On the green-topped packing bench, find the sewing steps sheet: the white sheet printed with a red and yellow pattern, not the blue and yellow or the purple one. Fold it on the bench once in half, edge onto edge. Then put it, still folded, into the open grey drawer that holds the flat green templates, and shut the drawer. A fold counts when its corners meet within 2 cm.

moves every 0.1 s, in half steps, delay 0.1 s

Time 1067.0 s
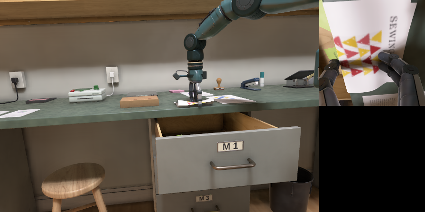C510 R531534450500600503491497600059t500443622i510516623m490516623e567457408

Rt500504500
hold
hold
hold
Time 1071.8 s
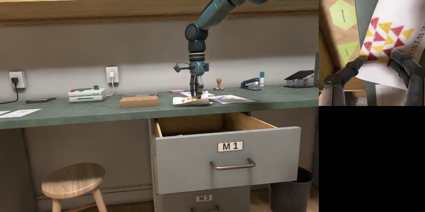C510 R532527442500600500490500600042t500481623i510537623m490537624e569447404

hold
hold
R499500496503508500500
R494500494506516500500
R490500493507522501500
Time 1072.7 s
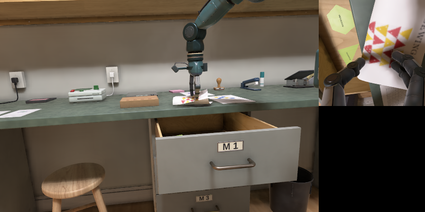C510 R530526442501600503498497600041t500482622i510537623m490537624e567446403

hold
R500500497
R500502497500502500500
R500504497503506500500
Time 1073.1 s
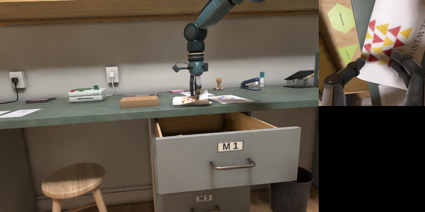C510 R530527441500600503498497600041t500482622i510537623m490537624e568446403

R499506496503510500500
R494510494506514500500
R493512496506516500500
R493512496506518500500
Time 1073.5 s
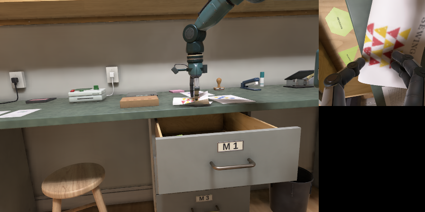C510 R529528441501600505507494600041t500482622i510537623m490537624e567446402

R494512494507520499500
R494512494507518499500
R494512494507516501500
R496510496506514500500
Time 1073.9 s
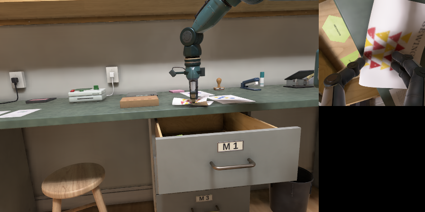C510 R527531440503599510521490597041t500482622i510537623m490537624e564447401

R497506497503510500500
R500504497
hold
hold
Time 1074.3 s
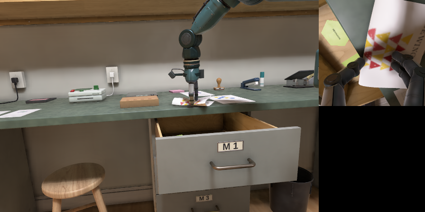C510 R526532440503599511526488596041t500482622i510537623m490537624e563448400

R501502501
R501502507
R501504510
R501506513
R503506514
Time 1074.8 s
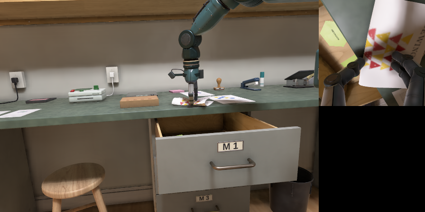C510 R526532442503599511526488596041t500482622i510537623m490537624e563450401

R503504514
R501506510
R500506506
hold
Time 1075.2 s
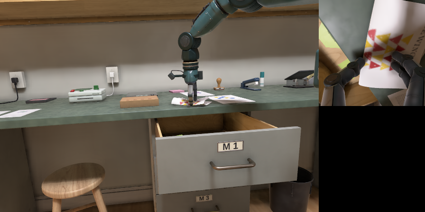C510 R526534445503599511526488596041t500482622i510537623m490537624e562453403

hold
hold
hold
hold
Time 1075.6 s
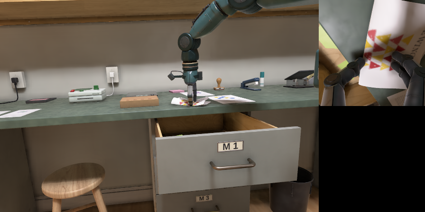C510 R526534445503599511526488596041t500482622i510537623m490537624e562454403

hold
R503502497503500500500
R503502497504500499500
hold
hold
